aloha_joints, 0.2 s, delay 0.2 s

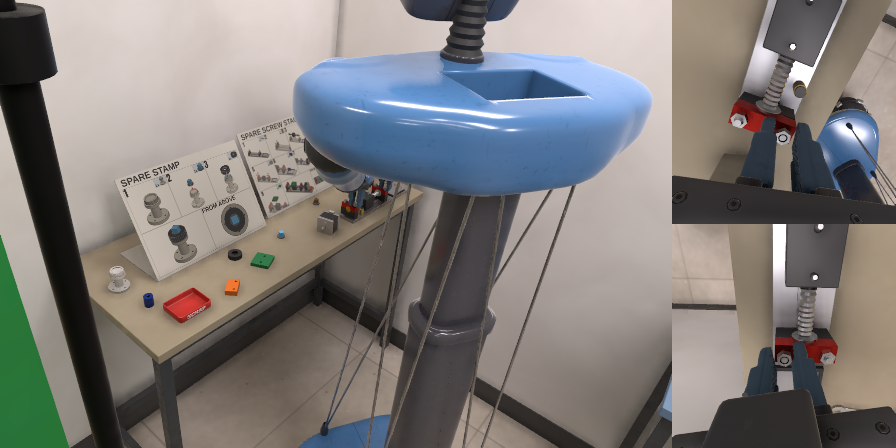R joints 3 51 38 0 -89 -135, 701 -252 925, 0 0 -100, 75 67 0, 19. L joints -31 49 41 0 -90 161, 613 -98 923, 1 0 -100, -76 -65 -1, 19. Torso joints 726. Base. Camera -772 561 1782, 78 -33 -53, -35 -93 8
[-0.534, 0.861, 0.715, -0.004, -1.571, 2.810, 0.20, 0.057, 0.890, 0.663, -0.005, -1.552, -2.357, 0.20, 0.726, 0.000, 0.000, 0.000]

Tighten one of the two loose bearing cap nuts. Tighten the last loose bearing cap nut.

[-0.533, 0.857, 0.723, -0.004, -1.575, 2.809, 0.00, 0.057, 0.892, 0.657, -0.005, -1.549, -2.349, 0.00, 0.726, 0.000, 0.000, 0.000]
